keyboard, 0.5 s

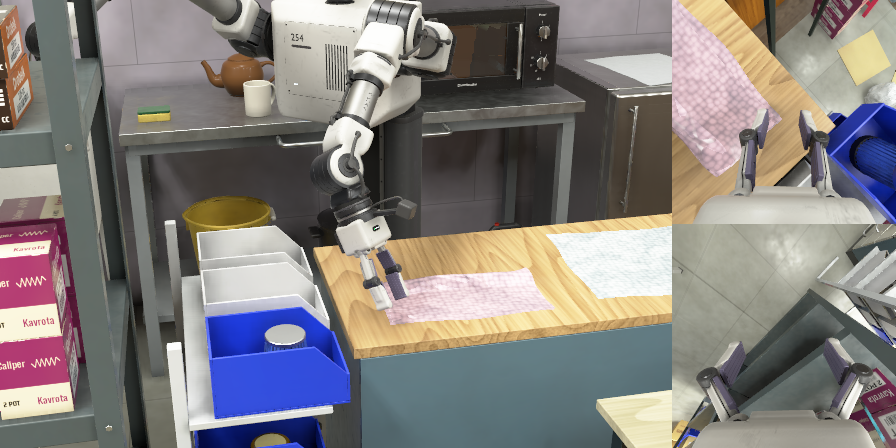R -557 528 1713, 0 100 0, 82 0 -57, 96. L 73 653 1281, 38 87 -32, -56 -6 -83, 40. Camera 1526, -1 38 92, 100 2 0

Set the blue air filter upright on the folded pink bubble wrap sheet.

R> w1 L> a35 r49 s13 k4 e20 l3 z18
